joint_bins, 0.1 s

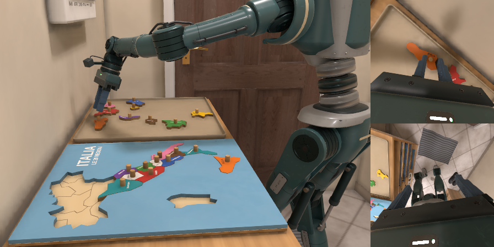R joints 96 34 -61 118 -69 115 -90, 332 -120 331, 0 0 -100, 0 -100 0, 110. L joints 49 68 -53 73 -125 83 -91, 460 605 63, 3 38 -93, 100 -8 0, 27. Torso joints 444. Base. Camera -607 1014 375, 77 -55 -32, -59 -81 0

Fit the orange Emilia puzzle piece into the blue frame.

128 128 128 128 128 128 128 255 128 127 128 126 128 127 127 62 128 128 128 128
